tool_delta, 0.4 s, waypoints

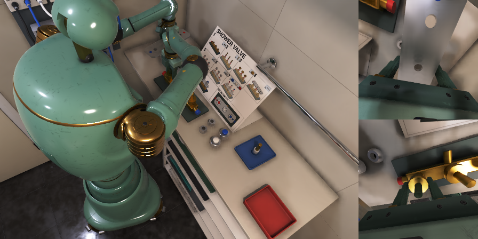R 7 884 857, 0 100 0, 54 0 -84, 46. L -14 854 1051, 0 100 0, -70 0 72, 84. Base. Camera 1762, 5 84 55, 100 -6 0

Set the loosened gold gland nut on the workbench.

R499500501500500477490 L500500499500500500490 B500500500
